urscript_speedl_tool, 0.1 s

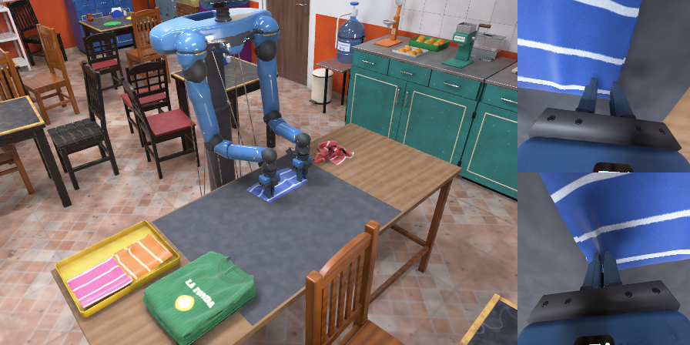R 14 1164 1532, -1 100 -1, 78 1 63, 9. L 185 1164 1671, 0 100 0, 78 0 62, 26. Base. Camera 1981, -2 56 83, 100 3 0

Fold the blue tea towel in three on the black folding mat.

speedl(in_tool([0.003, 0.020, -0.004, -0.02, -0.04, 0.00]), a=5) # right
rq_move(239) # right
speedl(in_tool([0.000, 0.000, 0.000, 0.00, 0.00, 0.00]), a=5) # left
rq_move(195) # left
set_base([0.000, 0.000, 0.00])
